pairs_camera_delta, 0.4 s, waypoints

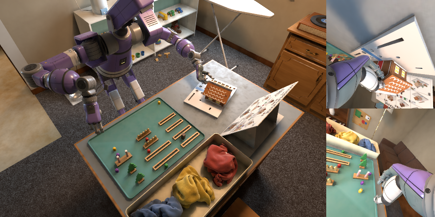R -306 90 1000, 1 65 76, 21 74 -64, 34, tips 15 22 125, 24 71 126, 6 71 125, -10 40 66. L 322 -190 1351, 72 42 -56, 41 -90 -15, 1, tips 13 -38 124, 23 -53 125, 3 -55 126, -10 -43 56. Base. Camera 1816, -1 -65 -76

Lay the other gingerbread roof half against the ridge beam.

R: position x=+0 y=+0 z=+0 grip=+1 thumb thumb_x=+0 thumb_y=+0 thumb_z=+0 index index_x=+0 index_y=+0 index_z=+0 middle middle_x=+0 middle_y=+0 middle_z=+0 ring ring_x=+0 ring_y=+0 ring_z=-1 | L: position x=-1 y=+0 z=+0 rotation rx=+0.0 ry=+0.1 rz=+0.0 grip=+4 thumb thumb_x=+0 thumb_y=+3 thumb_z=+0 index index_x=+0 index_y=-2 index_z=+0 middle middle_x=-1 middle_y=-2 middle_z=+0 ring ring_x=+0 ring_y=+0 ring_z=+0 | base forward=+0 left=+0 turn_left=+0.0
